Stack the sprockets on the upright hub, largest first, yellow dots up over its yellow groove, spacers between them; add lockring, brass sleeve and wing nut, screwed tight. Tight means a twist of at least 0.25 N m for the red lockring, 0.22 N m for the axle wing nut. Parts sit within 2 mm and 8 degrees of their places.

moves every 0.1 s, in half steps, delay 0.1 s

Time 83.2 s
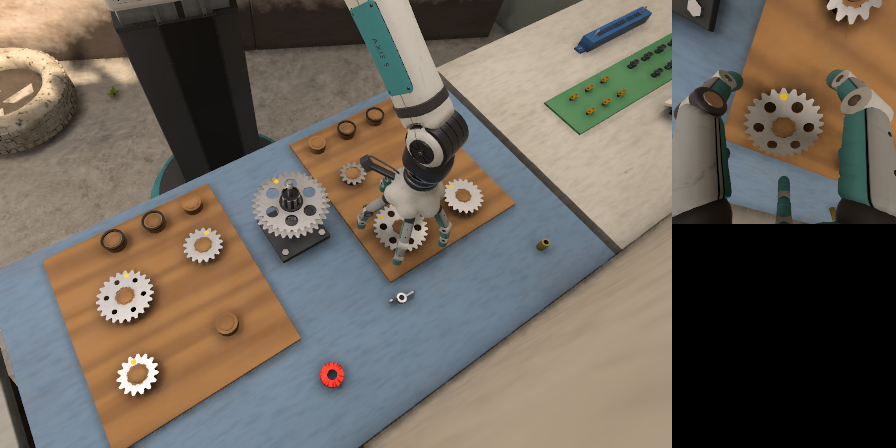C562 R539685350500600500600500509147t500419647i579474647m549567647r452566647l421475647e481555401

R499514502t500506500i490503500m494492500r506492500l510503500
R497518501t500505500i490503500m494491500r506492500l510503500
R497518501t500505500i489503500m493491500r506492500l510503500
R497512501t500506500i489503500m493491500r506492500l511503500
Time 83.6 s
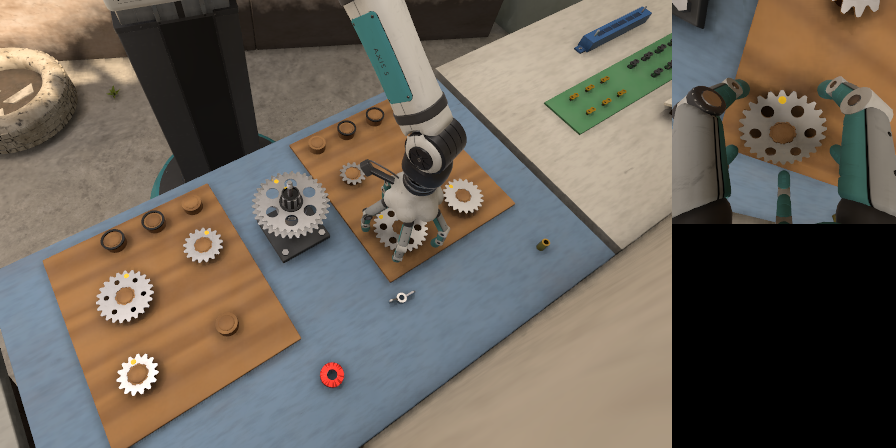C562 R539689350500600500600500508125t500428647i567478647m541556647r459557647l433478647e482558401

R497502501t500507500i496501500m497497500r505493500l504501500
R497498501t500507500i496502500m498497500r502497500l504502500
Rt500508500i497501500m498497500r502497500l503501500
Rt500499500i494502500m496495500r503496500l506502500
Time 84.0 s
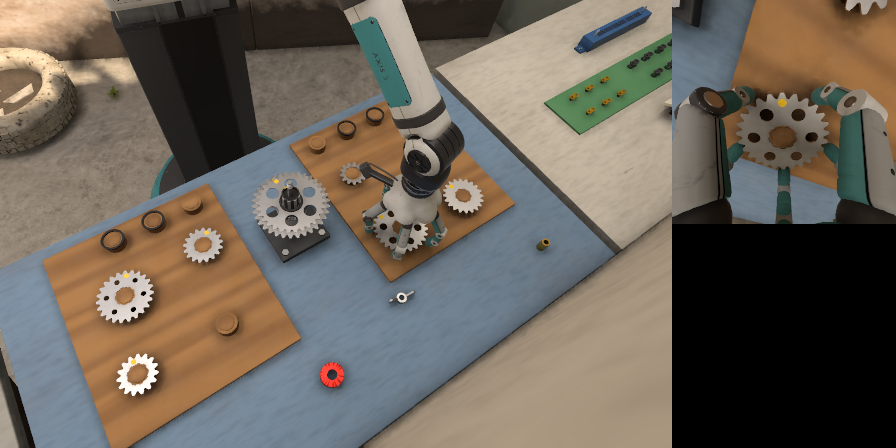C562 R539690350500600500600500508109t500436647i559481647m536550647r464550647l441481647e482559401

Rt500498500i493502500m496494500r504494500l507502500
Rt500498500
hold
Rr503496499
hold
